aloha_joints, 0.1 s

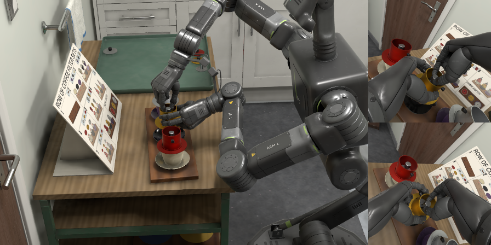R joints 130 47 -119 113 88 -44 31, 511 -133 143, 0 0 -100, 80 61 0, 4, tips 15 33 124, 15 60 125, 7 45 63, -10 42 57, -22 42 51. L joints 67 -4 -82 103 -16 -109 154, 510 -131 119, 75 -51 -41, -56 -83 0, 50, tips 15 -13 124, 24 -78 126, 6 -79 125, -10 -43 56, -22 -42 51. Torso joints 177. Base. Camera 564 1388 1099, -6 -83 -56, -100 8 -2
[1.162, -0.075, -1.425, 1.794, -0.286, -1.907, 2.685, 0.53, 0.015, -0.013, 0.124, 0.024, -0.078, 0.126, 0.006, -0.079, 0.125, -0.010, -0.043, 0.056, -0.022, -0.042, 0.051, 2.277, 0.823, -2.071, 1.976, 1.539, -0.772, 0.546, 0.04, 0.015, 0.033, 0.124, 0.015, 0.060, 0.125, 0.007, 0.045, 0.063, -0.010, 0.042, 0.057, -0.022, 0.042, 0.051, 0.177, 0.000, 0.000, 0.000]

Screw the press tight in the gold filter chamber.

[1.161, -0.074, -1.425, 1.792, -0.286, -1.906, 2.687, 0.37, 0.016, -0.043, 0.118, 0.022, -0.064, 0.123, 0.006, -0.065, 0.122, -0.011, -0.042, 0.056, -0.021, -0.042, 0.052, 2.230, 0.765, -1.988, 2.053, 1.243, -1.041, 1.191, 0.00, 0.017, 0.048, 0.119, 0.018, 0.047, 0.121, 0.007, 0.045, 0.063, -0.010, 0.043, 0.056, -0.021, 0.041, 0.051, 0.177, 0.000, 0.000, 0.000]
